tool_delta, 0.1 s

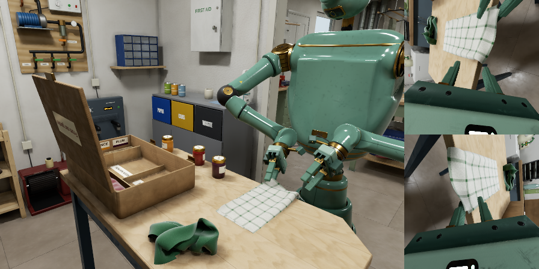R 241 422 818, -42 54 -73, -41 -83 -38, 29. L 340 386 740, -70 64 -32, 49 75 45, 52. Base. Camera 438, 0 30 95, 100 -1 0

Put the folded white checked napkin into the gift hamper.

R501499498500500500487 L501528500508501503500 B500500500
